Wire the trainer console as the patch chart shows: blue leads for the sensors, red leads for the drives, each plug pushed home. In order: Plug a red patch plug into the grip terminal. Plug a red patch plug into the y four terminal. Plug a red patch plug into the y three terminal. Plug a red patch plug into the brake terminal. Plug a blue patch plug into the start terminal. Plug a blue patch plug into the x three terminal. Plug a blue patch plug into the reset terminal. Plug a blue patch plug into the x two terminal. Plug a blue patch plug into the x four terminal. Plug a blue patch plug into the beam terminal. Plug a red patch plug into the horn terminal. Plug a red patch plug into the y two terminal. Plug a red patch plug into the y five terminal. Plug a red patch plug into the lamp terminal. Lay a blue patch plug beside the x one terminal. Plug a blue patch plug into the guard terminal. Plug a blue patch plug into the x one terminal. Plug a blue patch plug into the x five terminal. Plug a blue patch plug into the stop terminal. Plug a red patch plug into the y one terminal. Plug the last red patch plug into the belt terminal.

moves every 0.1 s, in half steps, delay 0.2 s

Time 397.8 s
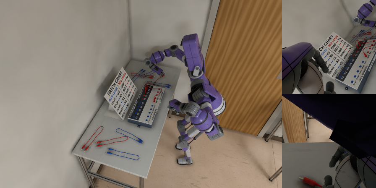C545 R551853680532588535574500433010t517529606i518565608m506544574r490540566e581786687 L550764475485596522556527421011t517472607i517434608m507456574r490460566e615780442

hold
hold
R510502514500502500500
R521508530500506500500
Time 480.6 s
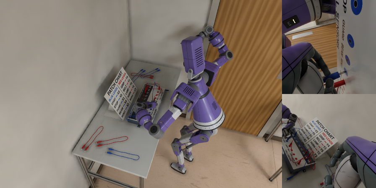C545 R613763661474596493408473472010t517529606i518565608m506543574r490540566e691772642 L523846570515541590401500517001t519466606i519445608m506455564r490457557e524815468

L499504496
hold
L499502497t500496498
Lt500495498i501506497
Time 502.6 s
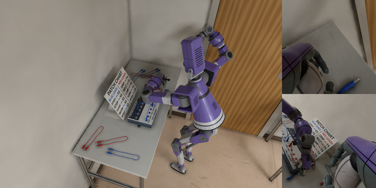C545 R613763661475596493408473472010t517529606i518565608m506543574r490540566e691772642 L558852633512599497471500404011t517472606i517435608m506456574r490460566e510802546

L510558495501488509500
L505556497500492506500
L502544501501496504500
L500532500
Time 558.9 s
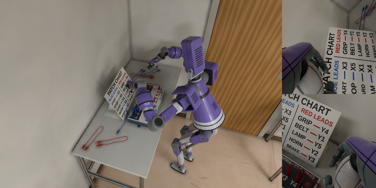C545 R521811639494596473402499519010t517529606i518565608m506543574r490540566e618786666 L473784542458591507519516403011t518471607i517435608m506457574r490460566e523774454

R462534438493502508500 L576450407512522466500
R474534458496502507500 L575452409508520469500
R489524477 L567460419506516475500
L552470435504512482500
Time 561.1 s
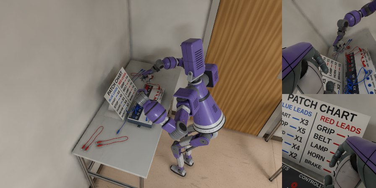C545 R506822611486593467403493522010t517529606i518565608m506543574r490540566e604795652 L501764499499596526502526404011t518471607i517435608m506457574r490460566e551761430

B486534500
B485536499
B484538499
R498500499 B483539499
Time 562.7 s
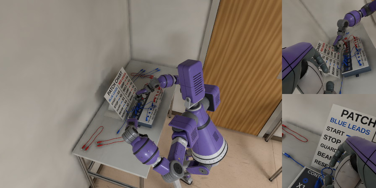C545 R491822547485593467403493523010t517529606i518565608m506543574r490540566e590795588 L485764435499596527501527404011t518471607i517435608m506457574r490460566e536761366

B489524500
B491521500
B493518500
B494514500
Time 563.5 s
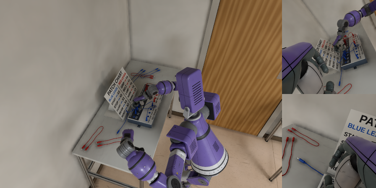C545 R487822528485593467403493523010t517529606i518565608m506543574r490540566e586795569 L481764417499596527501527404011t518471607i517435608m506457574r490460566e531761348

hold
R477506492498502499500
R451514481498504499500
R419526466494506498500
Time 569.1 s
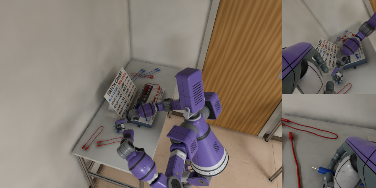C545 R447864505480589460410500544001t518534606i519556608m506544565r490542558e552812532 L481764417499596527501527404011t518471607i517435608m506457574r490460566e531761347

R513386511511492498500
R521374513516490497500t500504498i501495497m500500499
R531370521522488497500t500505498i501494497m500501499
R537374527529484495500t500506497i501493496r500500499
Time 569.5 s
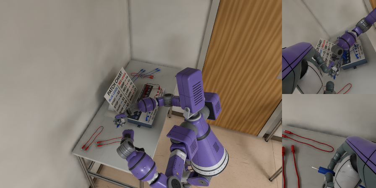C545 R449845506481591463409498542001t518534606i519556608m506544565r490542557e552804539 L481764417499596527501527404011t518471607i517435608m506457574r490460566e531761347

R538380536534482494500t500507497m500501499e507416536
R547394548542478493500i502492495m500500499e514416539
R562416559553476493500t501508496i502491495e529424546
R576446570564476492500t501509496r500501500e544440551
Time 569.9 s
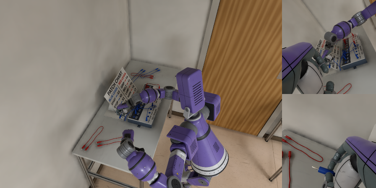C545 R456820512486597479405493532001t518534606i519556608m506545564r490543556e553790547 L481764417499596527501527404011t518471607i517435608m506457574r490460566e531761347

R583474579568476491500e554454552
R588494585571478490500e561466550
R590504583571482490500e564474547
R593508580566488491500e566478543
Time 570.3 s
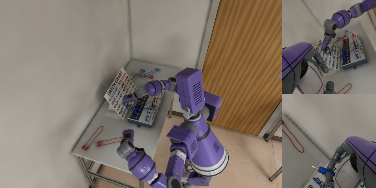C545 R470808527490598518401488512001t518535606i519556608m506545563r490543556e561777557 L481764417499596527501527404011t518471607i517435608m506457574r490460566e531761347

R604514580566492491500e569484540
R607528570563496490500e566496535
R607544559560500491500e560510529
R602564549554504491500e546524520
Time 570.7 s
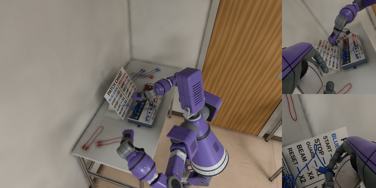C545 R489808545491579560400491497001t518535606i519556608m506545563r490543556e575773566 L481764417499596527501527404011t518471607i517435608m506457574r490460566e531761347

R597574543549508493500e537534515
R580580533538508494500e525542508
R550582521523504495500e512544502
R520570509510502497500e499538497
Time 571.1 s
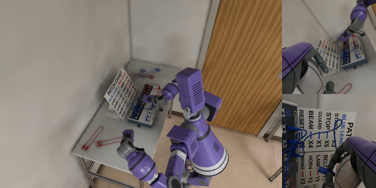C545 R510818557496551586400498496001t518535606i519556608m506545563r490543556e586777571 L481764417499596527501527404011t518471607i517435608m506457574r490460566e531761347

R506554502t501507496i501492495
R501532498t500505498i500494497
Rt500504498i500495497
Rm500500501r500499500
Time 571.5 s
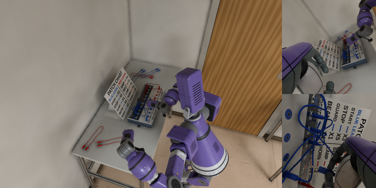C545 R517832560499542591400500498001t518535606i519556608m506545563r490543556e587785571 L481764417499596527501527404011t518471607i517435608m506457574r490460566e531761347

R500500500r500499501
hold
R503506499
R503514497
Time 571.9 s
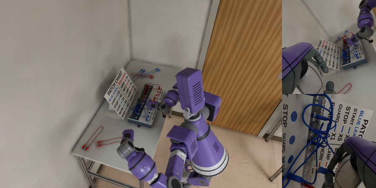C545 R517833560499542591400500498001t517534606i519556608m506545563r490543557e587786571 L481764417499596527501527404011t518471607i517435608m506457574r490460566e531761347

R503528497
R503540497
R503542497
R501534498
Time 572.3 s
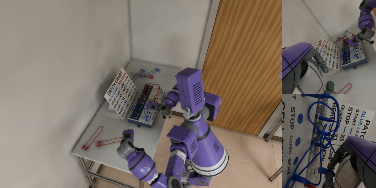C545 R518837559499542591400500499001t517534606i519556608m506545564r490542557e586788571 L481764417499596527501527404011t518471607i517435608m506457574r490460566e531761347

R498522499e493506496
hold
hold
hold
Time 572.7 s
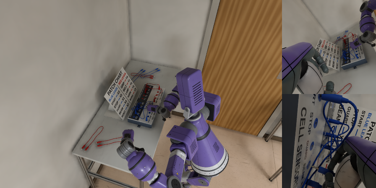C545 R518844559499542591400500498001t517534606i519556608m506545564r490542557e586792570 L481764417499596527501527404011t518471607i517435608m506457574r490460566e531761347

hold
R500500500
R502504501
R502508501
R500510500
R500508500
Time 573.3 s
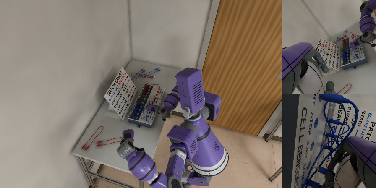C545 R518844559499542591400500498001t517534606i519556608m506545564r490542557e585791570 L481764417499596527501527404011t518471607i517435608m506457574r490460566e531761347

R501506498
R501506498
R501506496
R501506496
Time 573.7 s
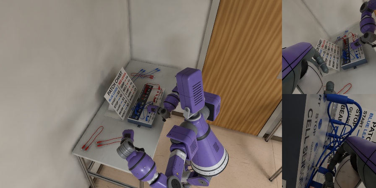C545 R518845559499542591400500498001t517534606i519556608m506545564r490542557e585792569 L481764417499596527501527404011t518471607i517435608m506457574r490460566e531761347

hold
hold
R500502500t500505498i501494497
Rr500500499
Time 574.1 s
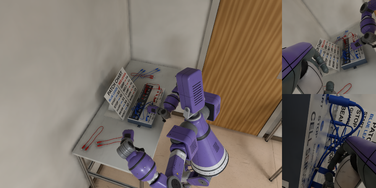C545 R518846558499542591400500498001t517534606i519556608m506545564r490542557e585793569 L481764417499596527501527404011t518471607i517435608m506457574r490460566e531761347

Rt501506497i502493496
Rt501507497i501492496m500500499
R502506501t501511494i502488493m500499500
R502512501t502517490i503484489
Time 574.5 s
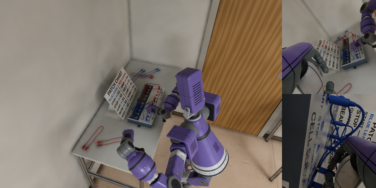C545 R518846558499542591400500498001t517534606i519556608m506545564r490542556e585793569 L481764417499596527501527404011t518471607i517435608m506457574r490460566e531761347

R502518501t502516491i503484490m501500500
R502522501t502518490i502483488m500501499
R503524499r500501500
R503528499
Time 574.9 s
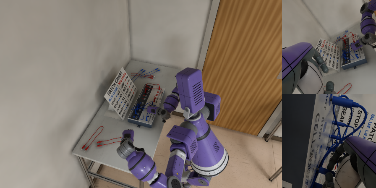C545 R518848558499542591400500499000t517535606i519556609m506544563r490542556e585794569 L481764417499596527501527404011t518471607i517435608m506457574r490460566e531761347

R502524501
hold
hold
hold
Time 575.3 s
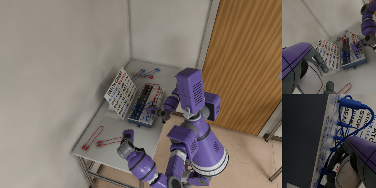C545 R518851558499542591400499499000t513535606i519556609m506545563r490543556e584796568 L481764417499596527501527404011t518471607i517435608m506457574r490460566e531761347

R502506501500500500500t506515491i503484489m500500501 L497518501t499506500i499494500
R503498499t505507497i501494494m500499505r500498504 L497540501t499512500i499489500
R503490492t504497501i499505498m500498510r500497507 L500564500t498515505i498484505
R501480484t504494501i499509499m500500508r500500507e488490498 L501578498t497515512i498483514
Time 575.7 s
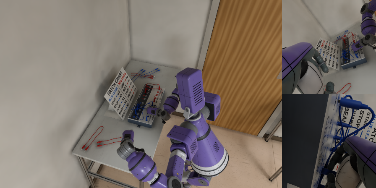C545 R518851558498542591400499499000t513535606i519556609m506545563r490543556e585796568 L481766417499596527501527404015t517474607i517431608m506457574r490460566e531761347

R499462477t502492501i499509500r500499506e484482499 L501580498t499514515i499490514
R499446478t500495500i499505500m500500502e487476500 L500572500
R498438489i500501500m500500502e496470505 L500560500i500498503
R501436503500502500500e506466508 L500546500
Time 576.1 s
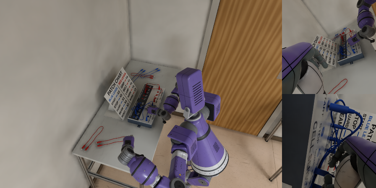C545 R519845555498542591400499499011t518529607i518565608m506545572r490541565e583795568 L481781417499596527501527404044t515494621i515413622m506457574r490460566e537763345

R516440529495510490500m500500501e522458516 L500528500
R534450556491520478500e541452522
R557468576484528465500e562456527
R575484589476532458500e576460524
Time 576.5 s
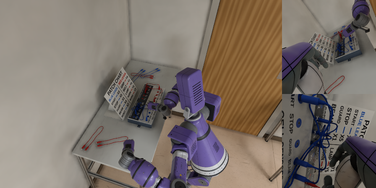C545 R520833558504544590400503503011t517528606i518565608m506544574r490540566e584788570 L481790417500596527501527404047t516496623i515411624m506457574r490460566e539764344

R589492585466532457500e588464521
R595490576458530461500e592466514
R601492564450528466500e601474509
R608492556442526472500e611480502
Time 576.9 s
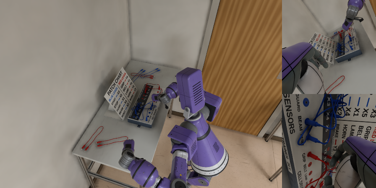C545 R537830574535554577408533520011t517528606i518565608m506544574r490540566e599779575 L481789417499596527501527404047t515496623i515411624m506457574r490460566e539764344

R609482539436520483500e615484492
R606460530432516494500
R599434514430510508500
R588414502433504522500
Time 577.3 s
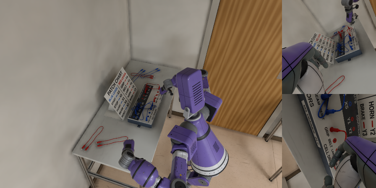C545 R560828583556571543418556514011t517528606i518565608m506544574r490540566e621775575 L481789417499596527501527404047t515496623i515411624m506457574r490460566e539764344

R578400495444498534500
R568390491454496542500
R560384486464494545500
R552384484472492545500
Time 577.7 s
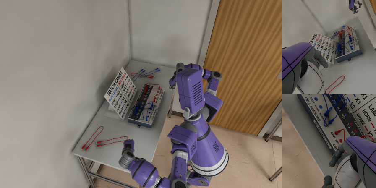C545 R577810582541591508409542493011t517528606i518565608m506544574r490540566e646773568 L481789417499596527501527404047t515496623i515411624m506457574r490460566e539765344

R548386478482490547500
R545388473489490545500
R546384469493490544500
R547386467498488544500
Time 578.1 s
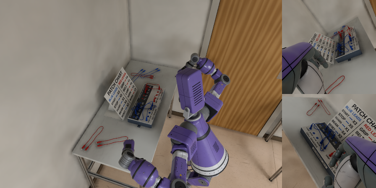C545 R586787578509599493402507483011t517528606i518565608m506544574r490540566e659775560 L481789417499596527501527404047t515496623i515411624m506457574r490460566e539765344

R542402470502490539500
R532426475502492530500
R518464483501494517500e506512496 Le498500499
R505498491500498506500
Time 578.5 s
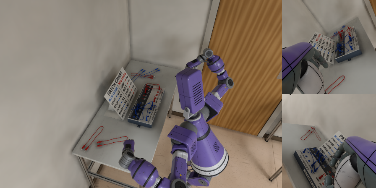C545 R594765571479598493406478475011t517528606i518565608m506544574r490540566e665777555 L481789417499596527501527404047t515496623i515411624m506457574r490460566e539765344

R498510499499500502500
hold
hold
hold
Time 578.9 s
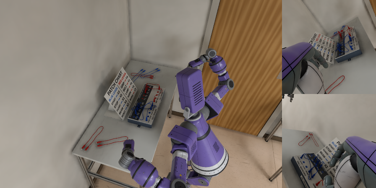C545 R595764570474596493407473474011t517528606i518565608m506544574r490540566e667779553 L481789417499596527501527404047t515496623i515411624m506457574r490460566e539765344

B500499500
B502496500
B505491500
B508485500
R501502504 B510480500
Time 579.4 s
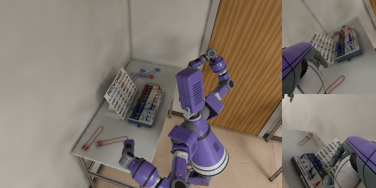C545 R595763571474596493407473474011t517528606i518565608m506544574r490540566e667779554 L481789417499596527501527404047t515496623i515411624m506457574r490460566e539765345

B512476500
B514472500
B516468500
L499500502 B517465499
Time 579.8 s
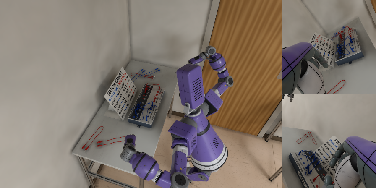C545 R597763580474596493407473474011t517528606i518565608m506544574r490540566e668779562 L483789427499596527501527404047t515496623i515411624m506457574r490460566e541765353

B518463499
B519462500
B520462500
B521460500
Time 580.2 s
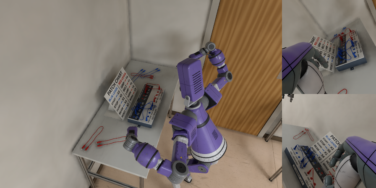C545 R600764596474596493407473474011t517528606i518565608m506544574r490540566e671779578 L485789443499596527501527404047t515496623i515411624m506457574r490460566e543765368

B520461500
B519462500
B518464500
B517466499
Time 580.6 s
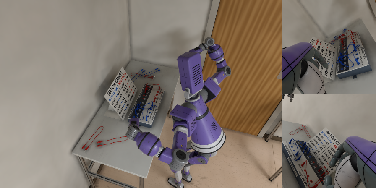C545 R603764614474596492407473474011t517528606i518565608m506544574r490540566e674779595 L488789461499596527501527404047t515496623i515411624m506457574r490460566e546765386

B515470500
B513473500
B511478500
B509482499
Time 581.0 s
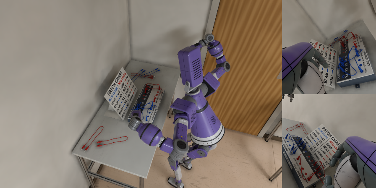C545 R606764629474596492407473474011t517528606i518565608m506544574r490540566e677779611 L491789476499596526501526404047t515496623i515411624m506457574r490460566e549765402

B507487500
B504492500
hold
hold
